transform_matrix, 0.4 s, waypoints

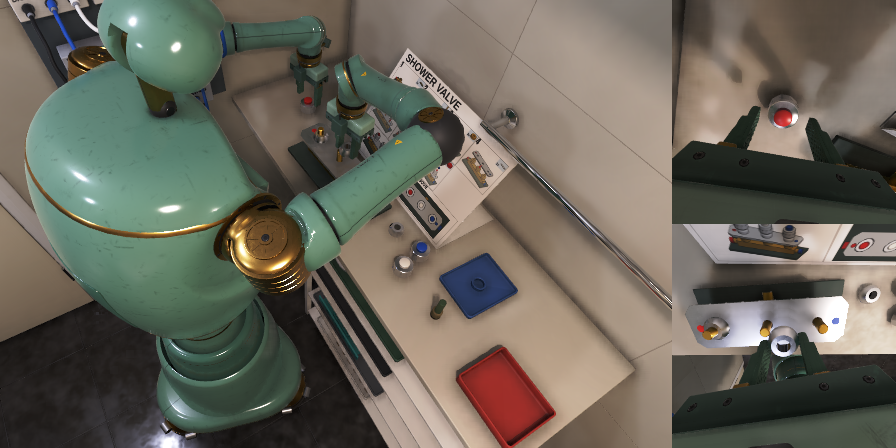R 469 -19 951, -1 0 -100, -1 -100 0, 39. L 603 264 854, 0 0 -100, 0 -100 0, 64. Base. Camera -110 -510 1762, 42 36 -84, 71 -70 6
right matrix: 1.000 -0.006 -0.007 0.469 -0.006 -1.000 -0.004 -0.019 -0.007 0.004 -1.000 0.951; gripper: 0.039
left matrix: 1.000 -0.001 0.001 0.603 -0.001 -1.000 0.004 0.264 0.001 -0.004 -1.000 0.854; gripper: 0.064
base: 0.000 0.000 0.000

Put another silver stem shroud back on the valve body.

right matrix: 1.000 -0.005 -0.001 0.475 -0.005 -1.000 -0.002 0.008 -0.001 0.002 -1.000 0.941; gripper: 0.000
left matrix: 1.000 0.002 -0.002 0.600 0.002 -1.000 0.005 0.264 -0.002 -0.005 -1.000 0.827
